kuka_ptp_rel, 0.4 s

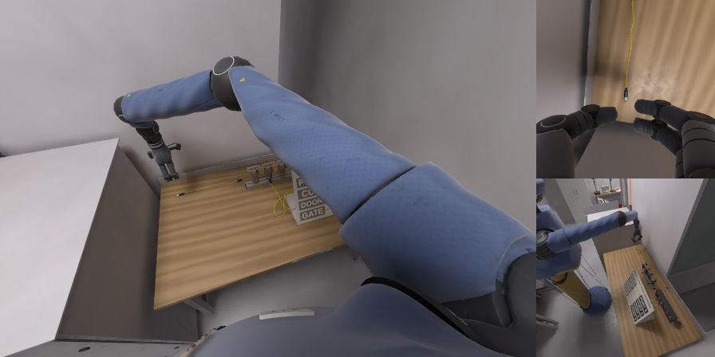R joints 94 -14 -117 53 -69 17 -29, 869 265 173, 2 0 -100, -99 -16 -2, 23, tips 0 -23 159, 15 22 160, -15 22 160. Torso joints 886. Base. Head -15 48. Camera 136 -20 849, 64 -17 -75, -26 -97 0

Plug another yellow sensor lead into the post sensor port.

PTP_REL {A1 -1.53, A2 -3.73, A3 -1.70, A4 -6.96, A5 -0.88, A6 3.48, A7 -3.11}
GRIP(23.4)
